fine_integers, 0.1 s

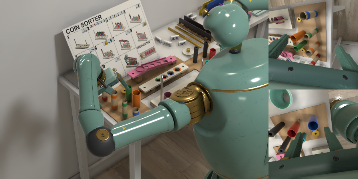R 376 -272 125, 0 -1 -100, -100 0 0, 50. L 412 327 151, -5 -46 -88, 32 83 -45, 110. Base. Camera -605 1068 1241, 59 -49 -64, -64 -77 0
37606,-27155,12509,22225,-22156,94,5046,41203,32736,15127,5048,29770,-7446,11000,0,0,0

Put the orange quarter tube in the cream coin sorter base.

37512,-27195,12488,22225,-22164,79,5046,42791,27378,15911,7536,29604,-6602,11000,-9,11,3
